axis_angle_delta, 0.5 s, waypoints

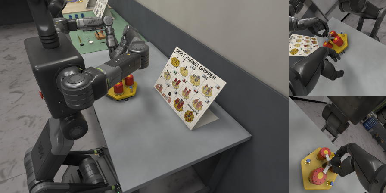R 333 152 985, -1 0 -100, -99 -11 1, 32, tips 15 22 124, 24 70 125, 6 70 126, -10 42 56, -22 42 51. L 382 380 960, 0 0 -100, 26 96 0, 38, tips 15 -20 124, 24 -74 125, 6 -73 125, -10 -40 66, -22 -39 60. Base. Camera -58 -759 1597, 41 65 -65, 85 -53 0

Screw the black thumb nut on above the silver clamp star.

right position: -0.1 0.0 -0.3; rotation: 0.10 -0.98 0.18 0.5; gripper: 1.8; thumb: 0.1 2.1 -0.5; index: -0.1 -1.1 -0.3; middle: -0.1 -1.2 -0.4; ring: 0.0 0.0 0.0; little: 0.0 0.0 0.0
left position: 0.0 0.0 0.0; rotation: -0.96 -0.25 -0.16 0.1; gripper: 3.8; thumb: 0.0 0.0 0.0; index: 0.0 0.0 0.0; middle: 0.0 0.0 0.0; ring: 0.0 0.0 -0.1; little: 0.0 0.0 0.0
base: 0.0 0.0 0.0
